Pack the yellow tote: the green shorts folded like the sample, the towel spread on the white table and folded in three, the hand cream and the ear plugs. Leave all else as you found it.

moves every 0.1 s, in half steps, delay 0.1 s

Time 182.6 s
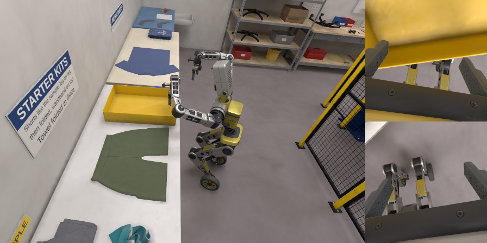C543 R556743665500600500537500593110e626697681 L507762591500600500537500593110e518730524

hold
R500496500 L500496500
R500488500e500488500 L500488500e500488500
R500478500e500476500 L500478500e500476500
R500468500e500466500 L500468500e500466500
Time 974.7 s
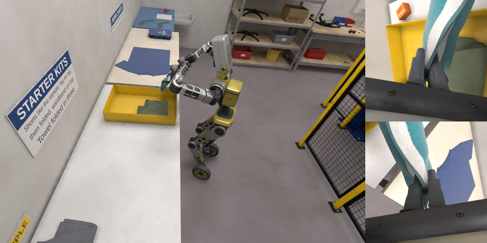C543 R503728662432570524434428522008e576689712 L491728625432570523566572478007e512695542

B509501568
B509500563
L502500501 B508500557
B507500551
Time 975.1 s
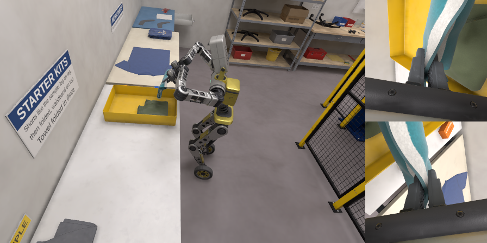C543 R490729641429570510431428509008e552689704 L485728603429570510569572491007e522695525

B506500545
R502500501 L500498500 B506500539
B505500533
L499500502 B504500526
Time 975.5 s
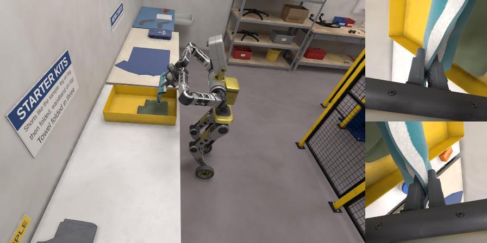C543 R484729627428570502431428501008e538689697 L483728588428570501570572500007e529695516

B502500518
R501498503500500500500 L501500503500500500500 B501500511
hold
hold
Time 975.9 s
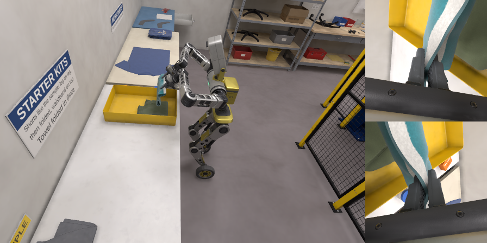C543 R483728622428570499430428499008e534689694 L483728584428570499570572502007e532695513

hold
hold
hold
hold
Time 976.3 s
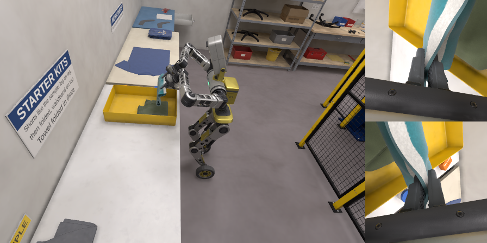C543 R483728623428570499430428499008e534689694 L483728584428570499570572502007e532695513

hold
hold
hold
hold
hold
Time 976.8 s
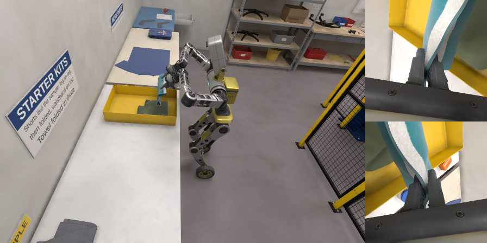C543 R483728623428570499430428499008e534689694 L483728584428570499570572502007e532695513

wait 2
B505500500
B516500500
B532500499
B546500498
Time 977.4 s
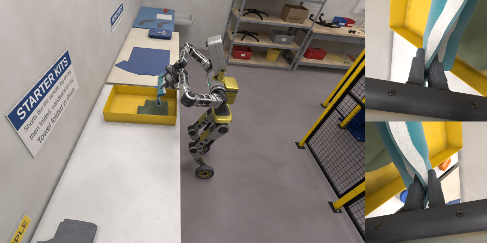C543 R479728623428569499431428499008e528689694 L480728584428569499569572502007e525695513

B555500498
B558500498
B555500498
B547500498
